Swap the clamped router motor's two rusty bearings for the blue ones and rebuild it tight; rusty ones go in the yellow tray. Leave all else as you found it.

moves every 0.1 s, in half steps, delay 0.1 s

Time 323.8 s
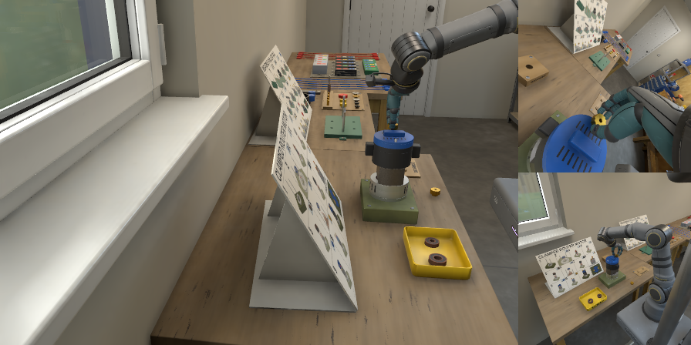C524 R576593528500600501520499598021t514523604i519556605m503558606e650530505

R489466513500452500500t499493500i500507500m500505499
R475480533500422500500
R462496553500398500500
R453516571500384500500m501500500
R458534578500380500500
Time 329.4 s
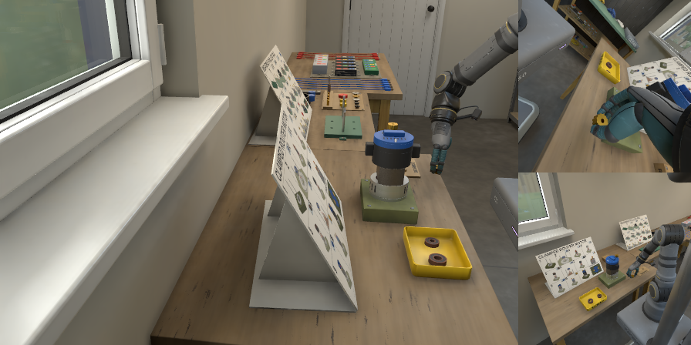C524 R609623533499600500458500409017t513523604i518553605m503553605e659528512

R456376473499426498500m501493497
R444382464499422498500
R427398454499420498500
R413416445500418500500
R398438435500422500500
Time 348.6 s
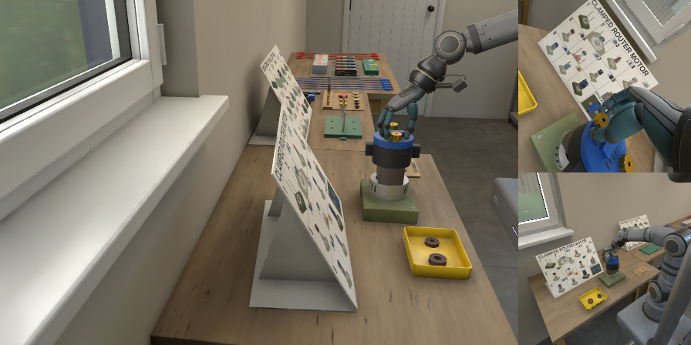C524 R574595508501600500401501484029t513519605i518560605m503561606e671527500

R498498504500356503500
R498498504498354501500
R500500503498354501500
R501500504499356498500
R501500504499356498500
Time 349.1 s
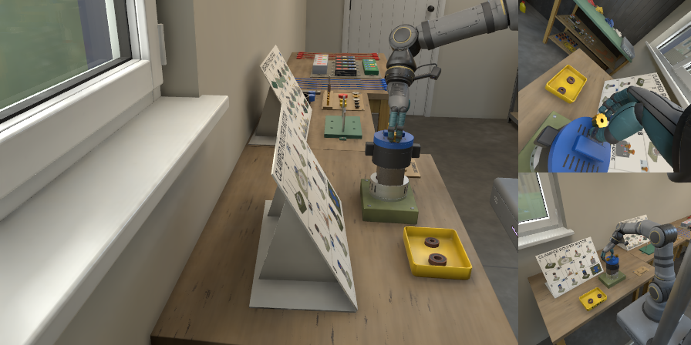C524 R574595509500600501474501403029t513519605i518560605m503561606e650530511

R501500504499376498500
R500500503500420500500
R501498502500464500500
hold
hold
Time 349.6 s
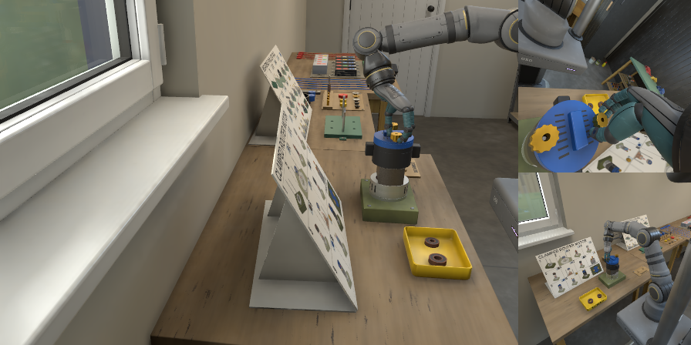C524 R574595509500600500550500413029t513519605i518560605m503561606e634539515

R500500500
Rt500505500i500495500m501494500
Rt500506500
R500500500500502500500i500495500m500494499
R500500500500504500500t499500500i500495500m500494499
R500500500500506500500t500499500i500495500m500499500
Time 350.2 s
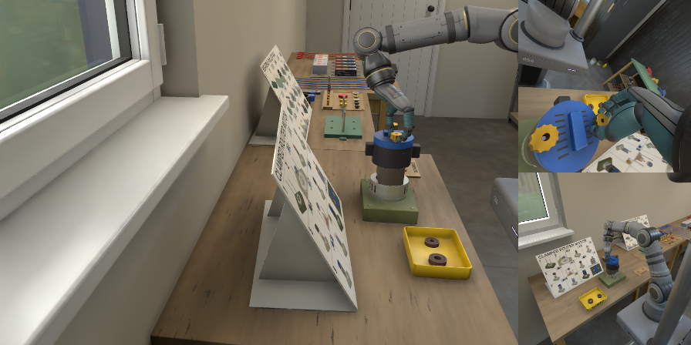C524 R574595509500600500550500413021t513522605i518556605m504556606e634539515

R500500503500510500500t500504499i500498499m500499499
R500500503500528500500t501513497i499495498m500497499
R498500501500570500500t502520494i499491496m500494497
R500498500498608501500i499489497
R502498499498632501500m500494498
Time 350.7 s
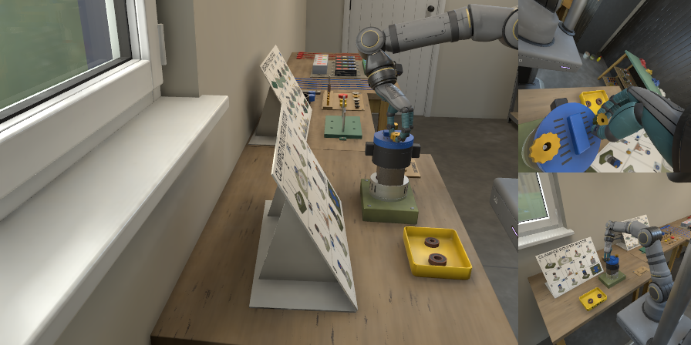C524 R574595509500600501534501406018t513524604i518554605m503554605e637537515

R499498498498640501500t502518494i499488496
R499498498500642500500t502520493i499487495m501493497
R497498500500642500500
R498498501500642500500
R498498501500640500500m500493498
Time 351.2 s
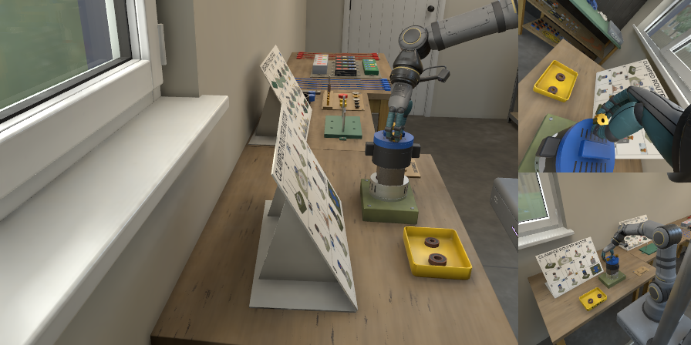C524 R574595509501600501437501422017t512524604i517553605m504554605e659528506

R498498501500632503500e574500441
R498498501500624503500e550506429
R497498502501620502500
R497498502500618500500
R497498502500624500500e479522404
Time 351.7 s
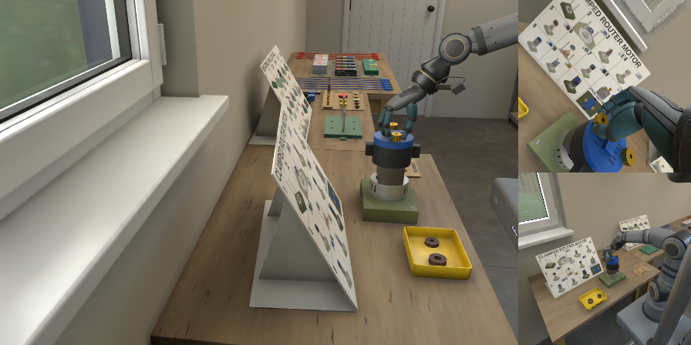C524 R574595509500600499400501510017t512525604i518554605m503555606e674528493

R498496504503632500500
R498498504502638499500e430548380
R498498504502642499500
R499498506502644499500
R501500504502644499500
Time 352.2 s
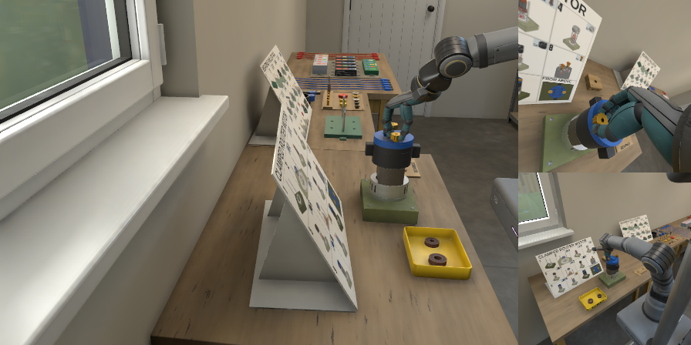C524 R573595509500600500452500588017t513525604i518554605m503554606e664535470

R501500504500642500500
R501500504500642500500e368570502
R502500503499616498500
R502498503499572498500
hold
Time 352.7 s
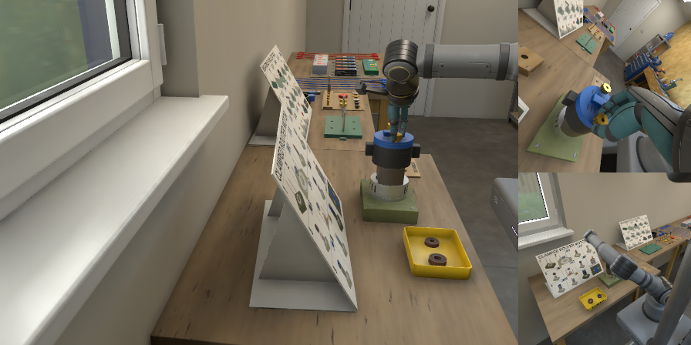C524 R573595509500600501552499585017t513525604i518554605m503554606e637551463

hold
hold
hold
R501498502500496500500t501510497i500493498m500496498
R501498502500484500500t499500500i500499500m500499500
R501498502498444501500t500499500i500501500m500501500
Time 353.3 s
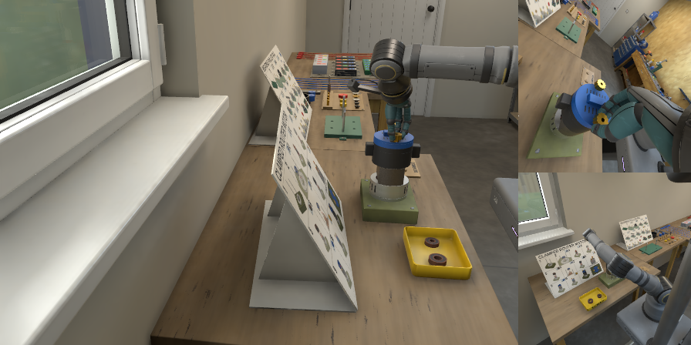C524 R573595509500600500563500578017t513524604i518554605m503554606e633553464

R500498500498402501500t500499500i500502500m500502500e593444489
R500498500500370500500t500499500i500502500m500503500
R500498500500360500500t500498500i500502500m500503500
R500500500502356499500t500496500i500504500m500505500
R502500499500356500500i500503500m501503500
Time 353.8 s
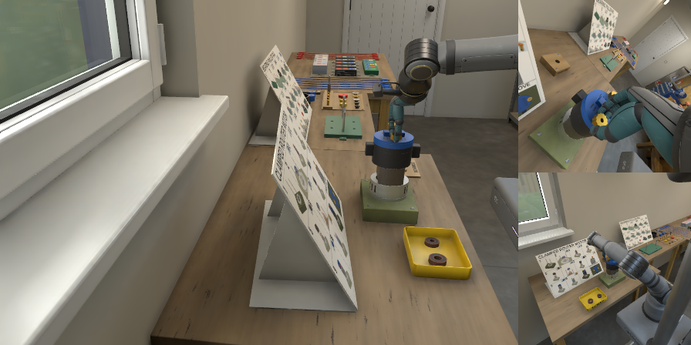C524 R573595509500600500500500600023t513522604i518557605m503557606e652542464

R502504499500356500500
R502506499500358500500
R500506500501366502500
R498504501501376502500
R500500503501382502500
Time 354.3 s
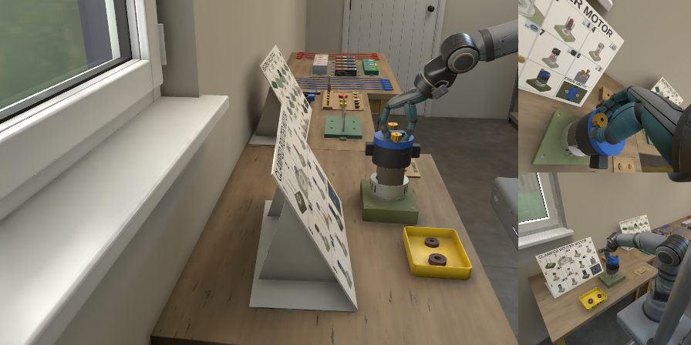C524 R574595508501600499412501548030t513518604i518560605m504560606e673529487

R499500506501382502500
R499500506501378502500
R498498504501370502500
R497498502500362503500
R497498502500358503500
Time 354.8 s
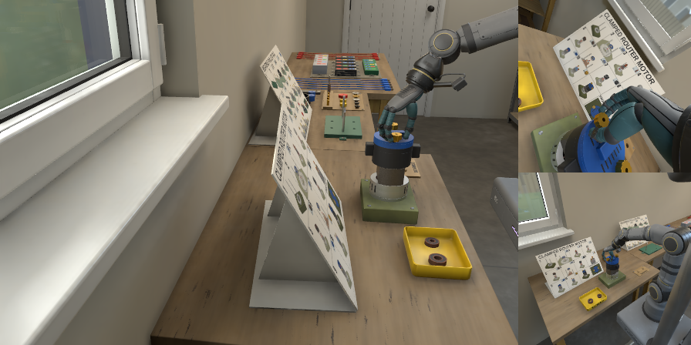C524 R574595509501600500405501470030t513518604i518560605m504560606e668527501

R498498504498356501500
R501498504498356501500
R501500504500356500500
R502500503500356500500
R500500503499368498500
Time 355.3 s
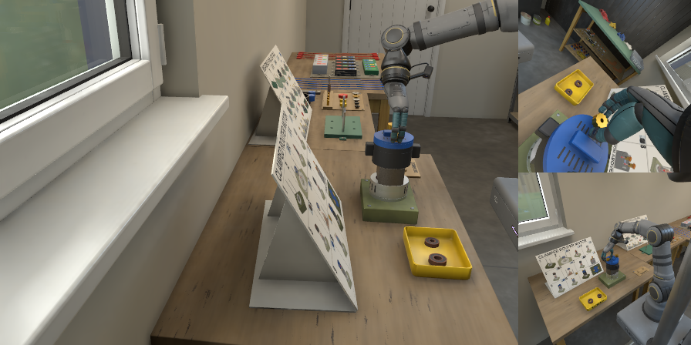C524 R574595509500600501491501400030t513518604i518560605m504560606e646532512

R500500503499410498500
R500500503499454498500
R501498502500486500500
hold
hold
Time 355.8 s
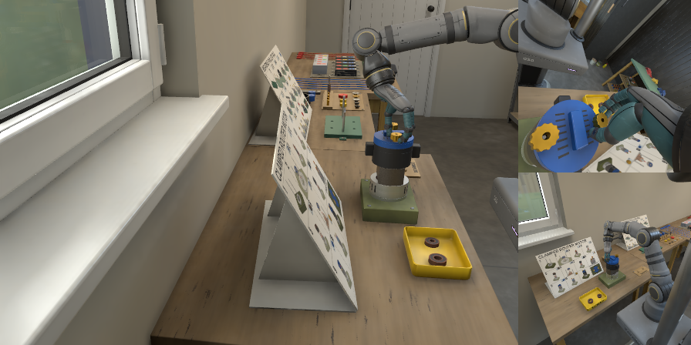C524 R574595509500600500551500414030t513518604i518560605m504560606e634539515

R500500500500502500500t500504500i500496500m500495500
R500500500500504500500t500506500i500495500m500494500
Ri500494500m500494499
R501500502500506500500t500505500i500494500m500494499
R501500502500508500500t500499500i500494500m500499500
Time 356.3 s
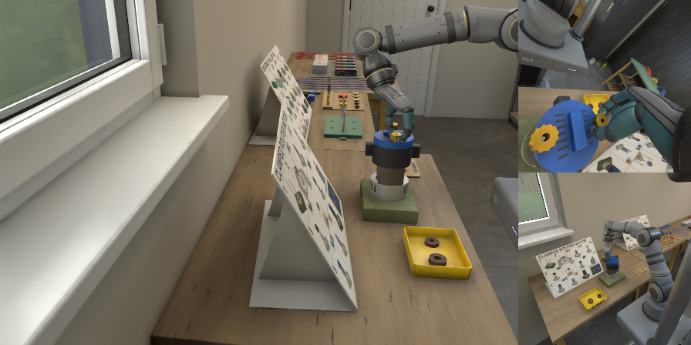C524 R574595509500600500549500413021t513522605i518556606m504555606e634539515

R501500502500518500500t500507498i500496498m500498499
R500500500500556500500t501516496i499492497m500495498
R500500500500598500500t502522493i499488495m500493497
R500498500500628500500t502517495i499490497m500494498
R500498500500640500500t502514496i499492498m500496499
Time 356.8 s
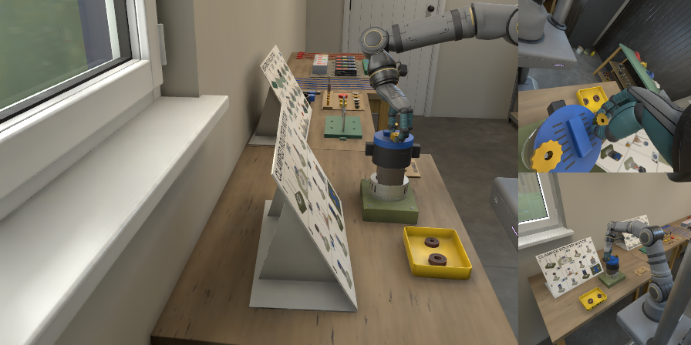C524 R574595509500600500522500402017t513523604i518553605m503554605e639535515

R499498498498642501500t502516495i499491497m501495498
R500498500498642501500t503518494i499489496
R498498501500642500500t503519493i499488495m500493497
R498498501500640500500m500493497
R498498501501634502500e580500444
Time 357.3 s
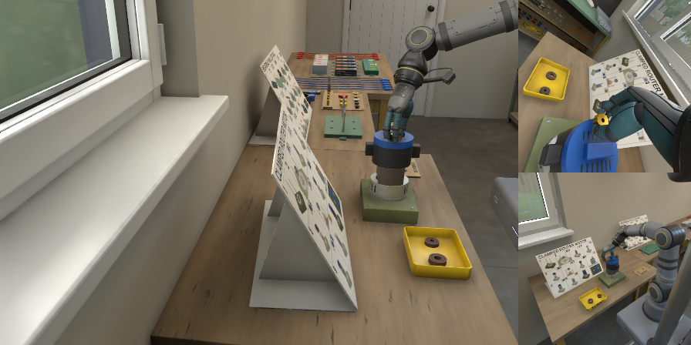C524 R574595509501600500426501433017t512524604i517554605m503554605e662527505

R498496501500626503500i500487496e557506432
R498498501501620502500
R497498500501618502500
R496498501503620500500e486520403
R497496502502628499500
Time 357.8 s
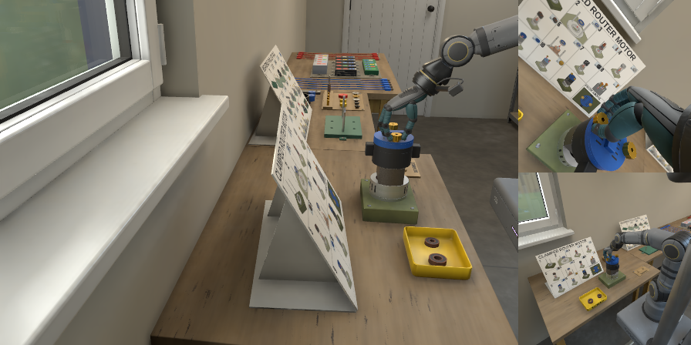C524 R574595509500600499402500522017t513525604i518554605m503555605e674528491

R497496502502636499500e436546381
R498498504500642500500
R498498504501644502500
R498500504500644500500
R499500506500644500500
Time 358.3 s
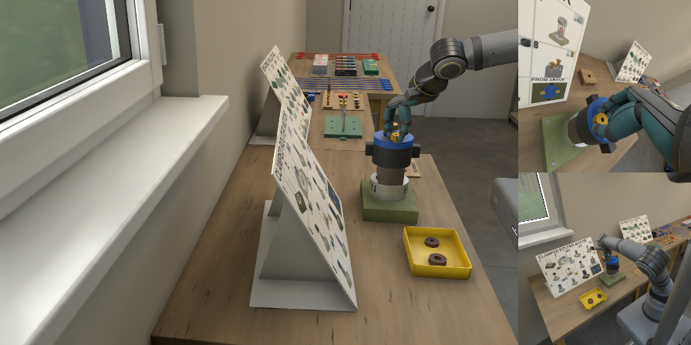C524 R573595509500600500456500590017t513525604i519554605m503555605e660538467

R501500504499642498500
R501500504499628498500e381560517
R502500503499586498500
R502498503
hold
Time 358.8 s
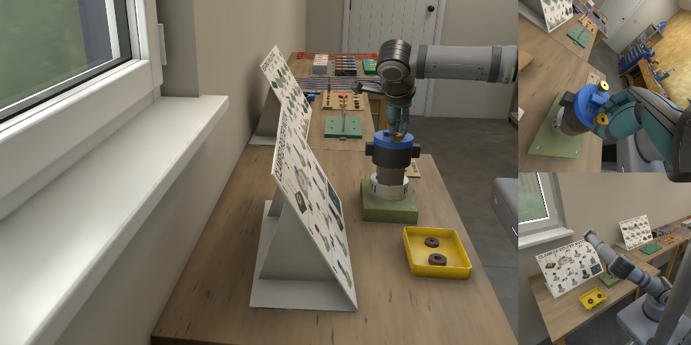C524 R573595509500600500559500581017t513525604i519554605m503554605e635553463

hold
hold
hold
R501498502500496500500t501510498i499492498m500496499
R501498502500486500500t500501500i500499500m500499500
R501498502500446500500t500499500i500501500m500501500
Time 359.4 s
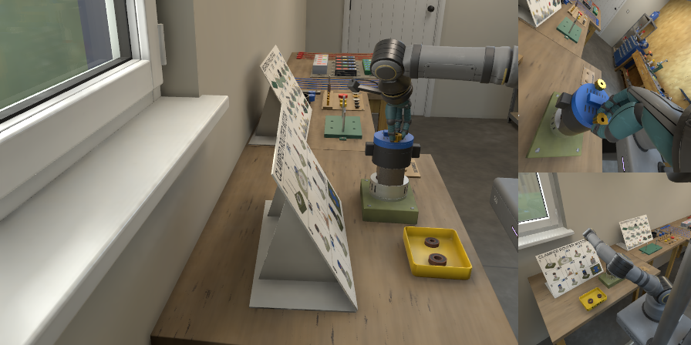C524 R573595509500600500563500578017t513525604i519554605m503554605e634553464

R500498500500402500500t500499500i500502500m500502500
R500498500500370500500t500499500i500502500m500503500e624426504
R500498500500360500500t500498500i500502500m500503500
R500500500500356500500t500496500i500504500m500503500
R500502500500356500500t500497500m500503500
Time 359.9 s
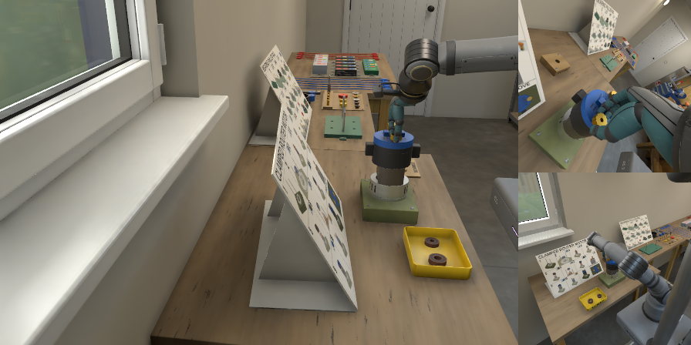C524 R573595509500600500499500600023t514522604i519557606m503557606e652542464

R502504499500356500500t499498500
R502504499500358500500i499500500
R500506500500366500500
R498504501501376502500m501500500
R500502503501382502500
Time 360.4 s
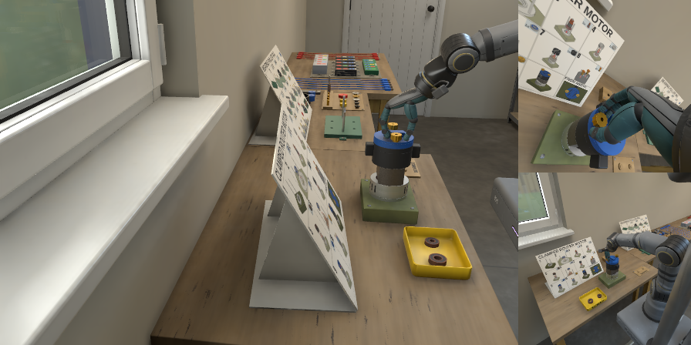C524 R574595508501600499412501548029t513519604i518560606m503560606e673529487

R500500503501382502500
R500498503501378502500
R498498504500370503500
R498498504500362503500
R498498504500358503500
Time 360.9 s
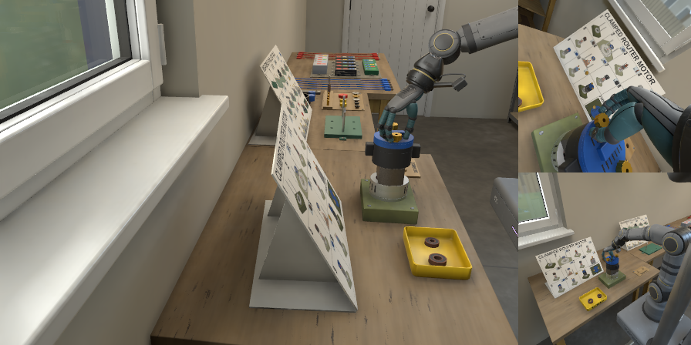C524 R574595508501600500408501461029t513519604i518560606m504560606e669527501

R498498504500356503500
R498498504498356501500
R501500504500356500500
R501500504499356498500
R501500504499368498500
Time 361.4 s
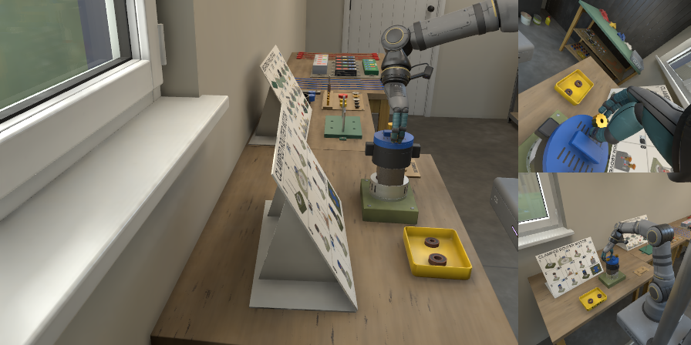C524 R574595509500600501480500402029t513519604i518560606m504560606e646532512

R500500503499410498500
hold
R501498502500486500500
hold
R500500500
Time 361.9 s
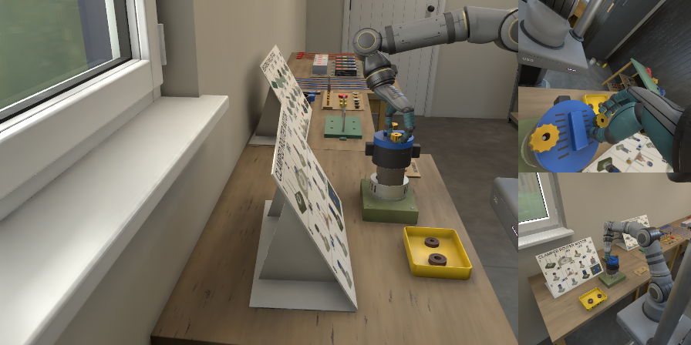C524 R574595509500600500550500413029t513519604i518560606m504560606e634539515

Rt500503500i500495500m500496500
R500500500500502500500t500505500i500493500m500494500
R500498500500504500500i500493500m500494500
R500498500500506500500t500502500i500493499m500494499
R500500500500506500500t500499500i500498500m500496500
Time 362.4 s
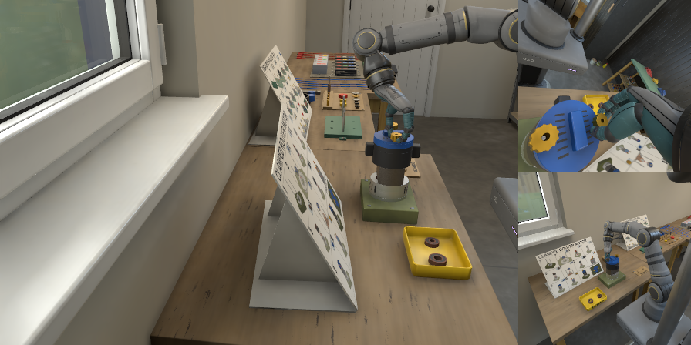C524 R574595509500600500550500413021t513522605i518555606m504555606e634539515

R500500503500508500500t500508498i500493498m500498499
R500500503500520500500t501517495i499489496m500496498
R500500503500560500500t502519494i499488495m500495497
R500498500500602500500
R500498500500630500500t502518495i499487496
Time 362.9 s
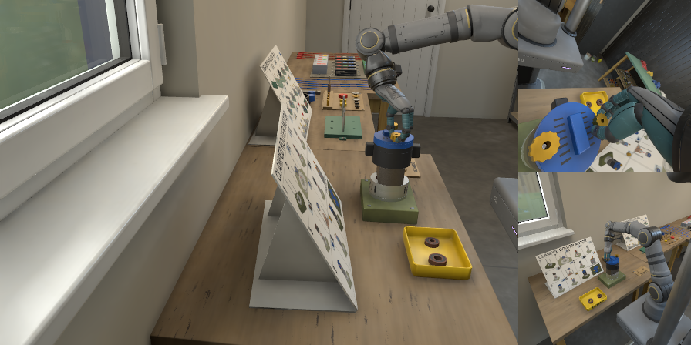C524 R574595509500600500537500407018t512523604i518553605m504554605e636537515

R500498500500640500500t502519494i499486495m500494498
R500498500500642500500
R498498501500642500500t503519494
R498498501500642500500t504519494
R498498501501640502500
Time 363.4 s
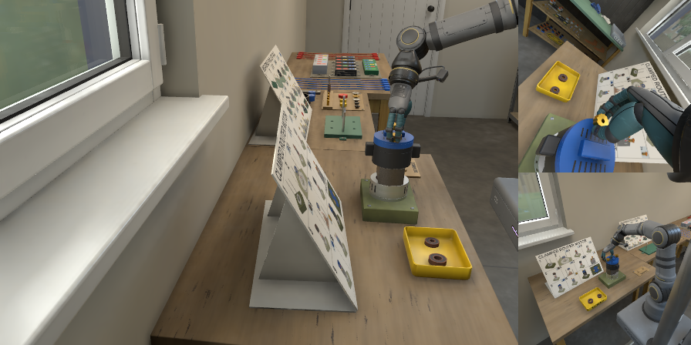C524 R574595509501600500440501420017t511523604i518552605m503554605e658528507

R498498501500634503500e579498442
R498498501500626503500e555506430
R500498503501620502500
R498498501503618500500
R498498501503620500500e485522402
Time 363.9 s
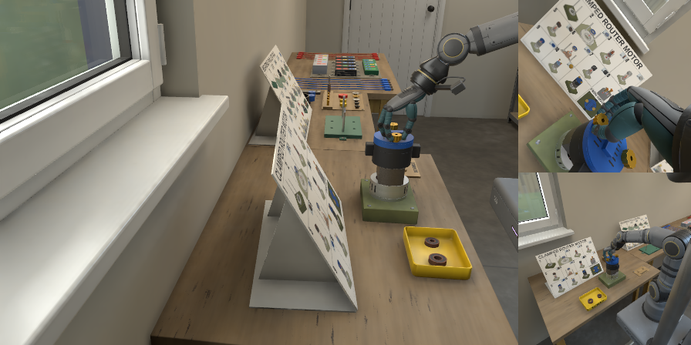C524 R573595509500600499400501507017t512524604i518553606m503554605e673527494

R500498503500628500500
R500498503502636499500e435548377
R500498503502642499500
R500498503502644499500
R500500503502644499500
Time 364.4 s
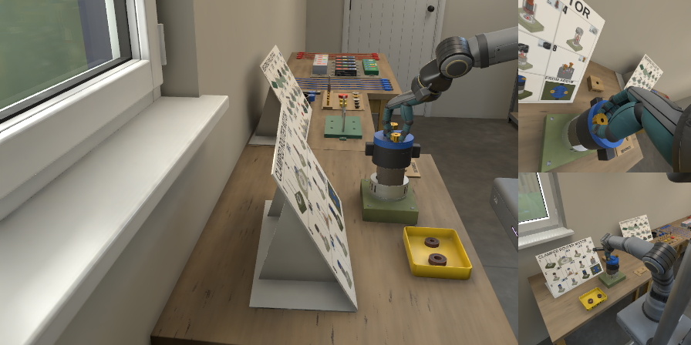C524 R573595509499600499449500586017t513524604i518554606m503554605e665535470

R500500503499642498500
R501500502499642498500
R501500502499624498500e387556521
R501500502499580498500
hold
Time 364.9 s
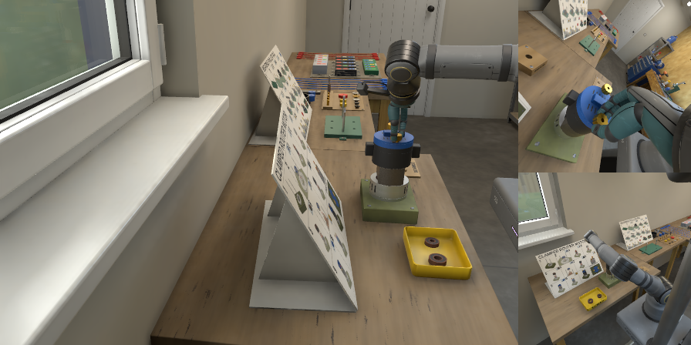C524 R573595509500600500549500587017t512524604i518553606m503554605e637552462

R503498500500510500500
R503498500500502500500
hold
Rt502511497i499490497m500496498
R500498500500494500500t500502500i500498500m500499500
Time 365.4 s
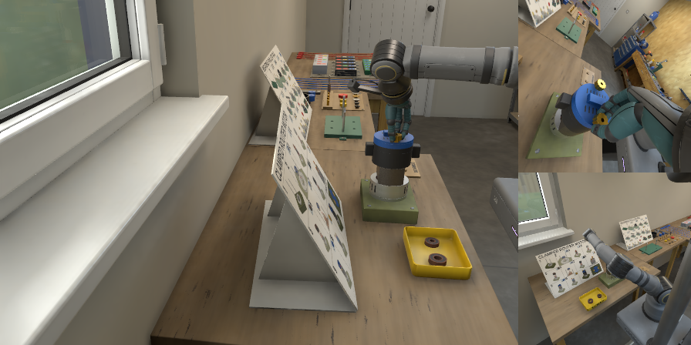C524 R573595509500600500563500578017t513524604i518553606m503554605e633553464

R500498500500474500500t500499500i500501500m500501500
R500498500500430500500t500499500i500501500m500502500
R500498500498390501500t500498500i500502500m500502500
R500498500500364500500t499498500m500502500
R500498500500356500500t500495500i500505499m500505500e635414543
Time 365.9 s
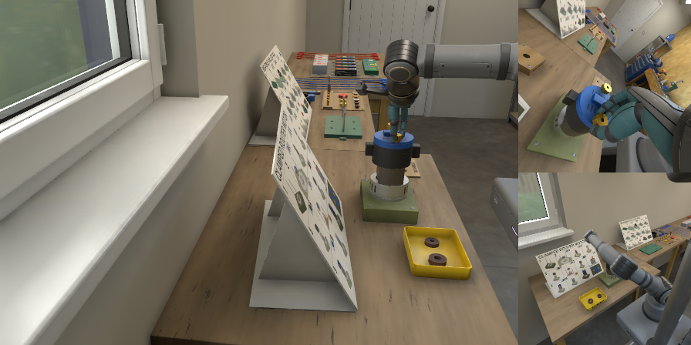C524 R573595509500600500535500594022t513522604i518557606m503556606e642549462

R501500502502354499500t500497500m501504500
R501502502500354500500i500503500
R502504499500354500500
R502506499500358500500i499499500
R500508500500368500500
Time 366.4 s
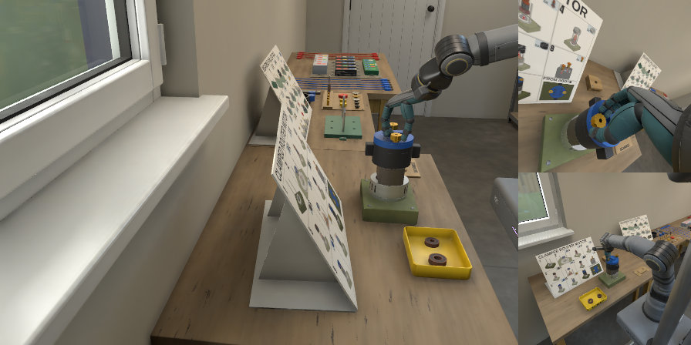C524 R573594509500600499433500574030t513518604i518561606m504561606e668531478

R500504503501378502500
R500502503501382502500
R500500503501380502500
R498498504501398502500
R496498505501434504500
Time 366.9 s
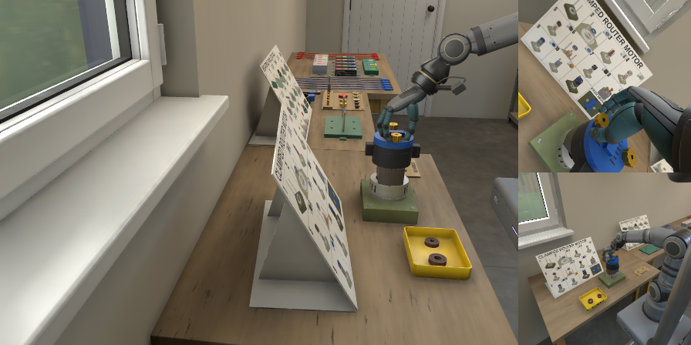C524 R574596508501600500401501490030t513518604i517560606m504561606e672527498

hold
R500498500
hold
hold
Rt500505500i500494500m500494500
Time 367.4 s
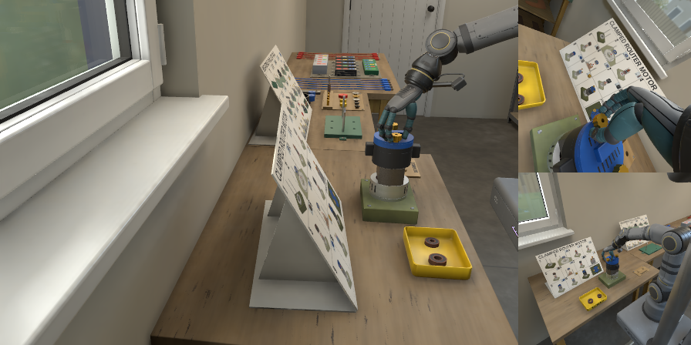C524 R574595509499600500408499462030t513518604i517560606m504561606e669527501

hold
Rt500505500i500494500m500494500
Rt500504500i500494500m500494500
Rt500503499i500497499m500498499
Rt501511497i500493497m500496498
Rt501518494i500488496m500494497
Rt502519494i500487496m500493497
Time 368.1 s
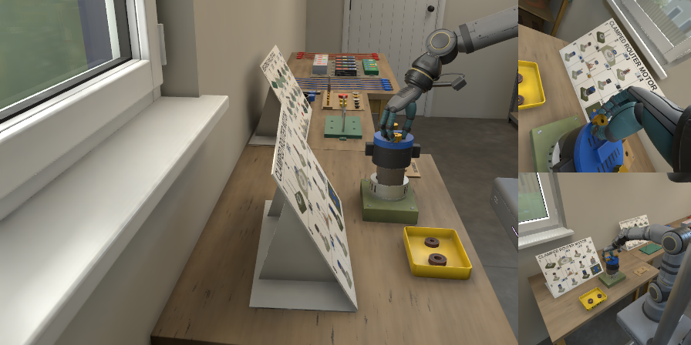C524 R574595509499600500408499462018t513523604i518554605m504555606e669527501

R500500503499518498500t501520494i499487496m500492497
R500500503500556497500i499487495
R498498501502592499500t501519493
R498498501500612500500t502519493e527508438
R497498502500616503500
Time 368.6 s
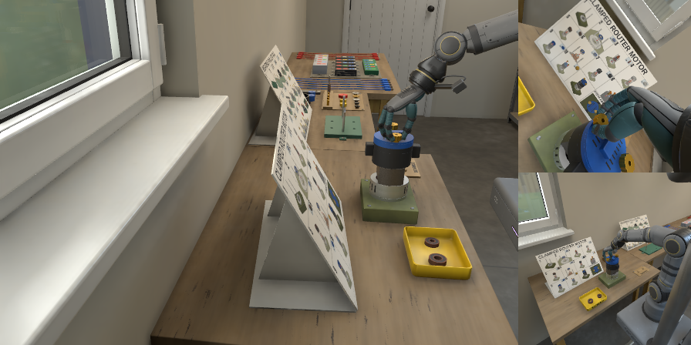C524 R574595508501600500400501496017t511525604i519553605m503555606e672527498

R498500504501622502500e488516412
R498500504501626502500
R498498504501628502500t505518493m501491496e446528408
R499498506500630500500
R499498506500630500500t506519494e410552407
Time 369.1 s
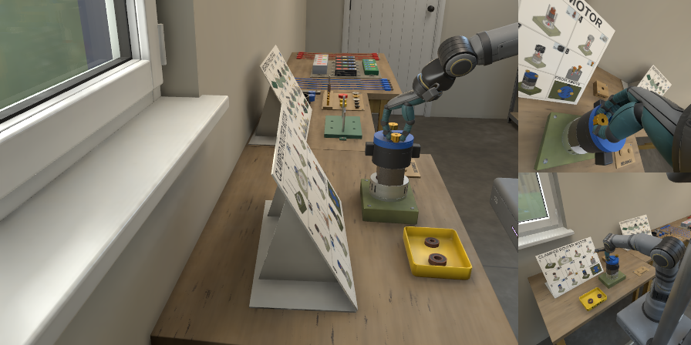C524 R573595509500600500435500576017t510525604i519553605m504555606e669530481

R501500504500620500500
R502502503500582500500
Rt508520494m500491497
R504500502499514498500
Rt503518493
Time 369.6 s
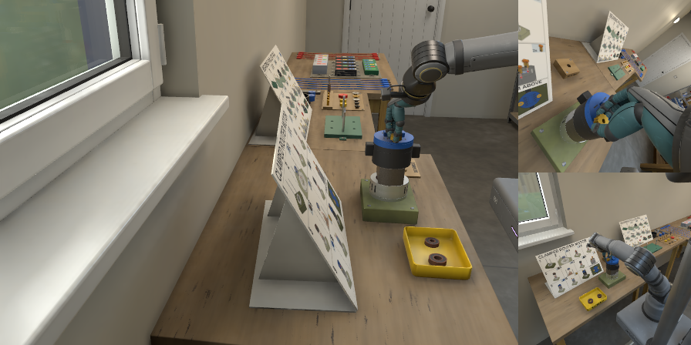C524 R572595509500600501495499600015t515526604i519551605m504555606e654540466

hold
hold
hold
R505500504498532501500
R505500504498560501500
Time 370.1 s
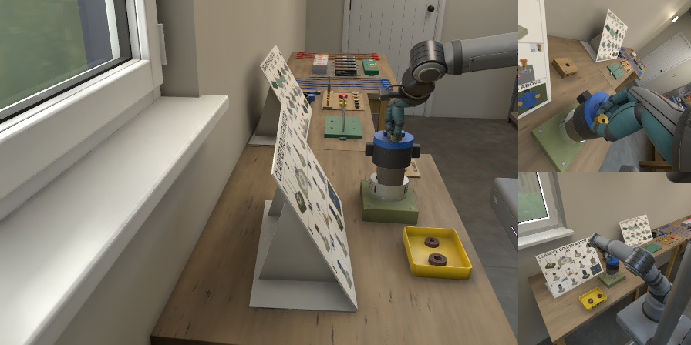C524 R572595509500600501496499600015t515526604i519551605m504555606e653540466

R505500504498558501500
hold
R510500500497512500500t498515495i498491497
Rt498514495m500489495
hold
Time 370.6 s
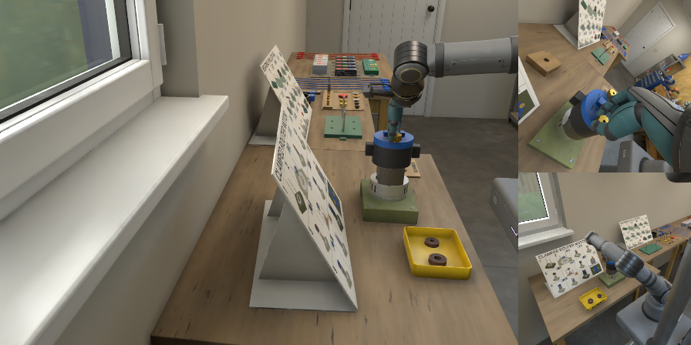C524 R572595510500600501525499597012t517528603i518549604m504555606e645545464

hold
Rt497515495i499492497m500491497e500516480
Re493540460
Re488560447
Rt496515495m500490496e484572447
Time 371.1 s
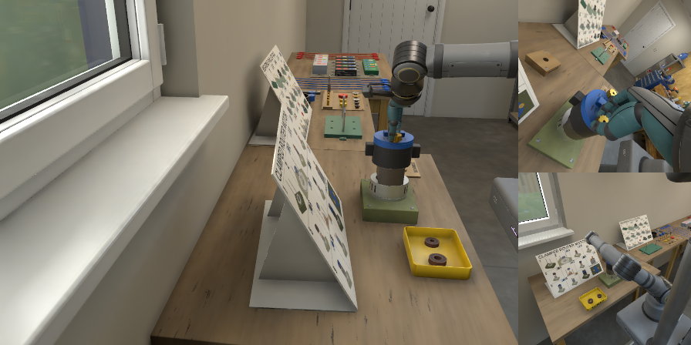C524 R572595510500600501525499597012t517528603i518549604m504555605e644548461

Re482578451
Re477582458
Re474586464
Rt496513495i499493497m500492497e473586473
R510498497t498505498i499497499m500497499
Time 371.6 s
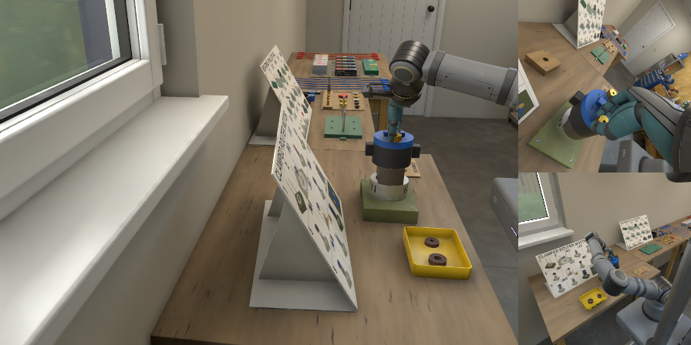C524 R572595510500600501525499597012t517527604i518549604m504555605e638565452

R510496497t500499500i500501500m500501500
Rt500499500i500501500m500501500
R509494499t500498500i500501500m500501500
R506480498t499498500i500500499m500502500
R503464500498496501500t498496500i499502499m500505500
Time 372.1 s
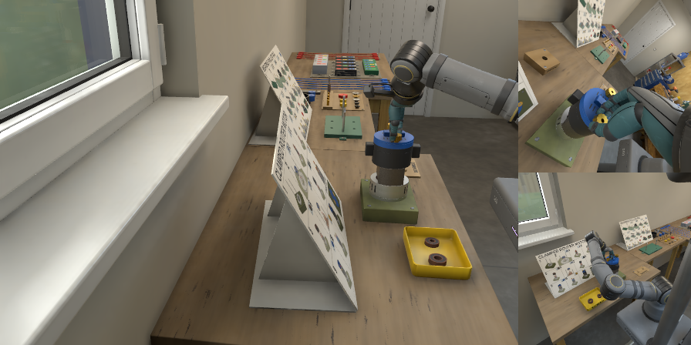C524 R573595509501600500526500597019t518524604i519554605m504557606e636572450

R509446509498484501500t496489500i499510499m500510499
R520434520500466500500t495483501i499518500m500514500
R542432537501452502500t497483501i500519501m500515500
R564434554501444502500t498489500i500512500m499509500
R584444565500444500500i500504500e583450492
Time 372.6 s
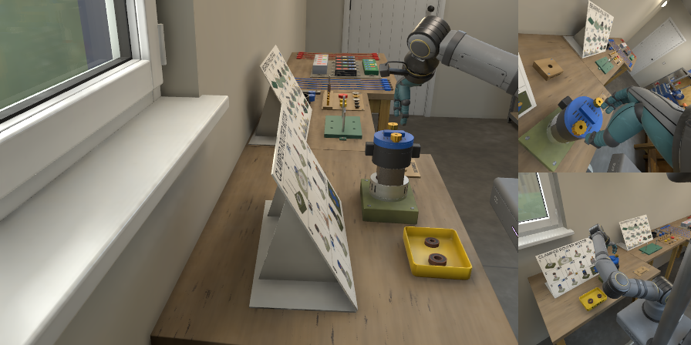C524 R577583513500600500506500600054t514506605i518573605m504574605e640565450

R597454568500446500500e586452496
R602464565500448500500e590456501
R601470560502448499500e592458507
R584480548502450499500
R562488534500454497500
